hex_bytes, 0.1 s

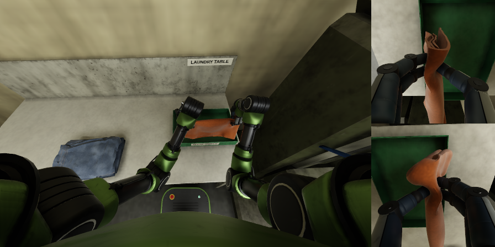R 281 612 411, 0 100 0, 11 0 -99, 7, tips 0 -11 143, 12 12 145, -12 14 146. L 30 612 393, -1 100 0, 6 0 100, 8, tips 0 11 143, 12 -14 145, -12 -13 146. Base. Head 0 57. Camera 862, 0 84 54, 100 0 0

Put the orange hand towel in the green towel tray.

80A7D6843800800800FFF8008008008008008008008008007FE81A84A800800800FFF800800800800800800800800800800800800800800
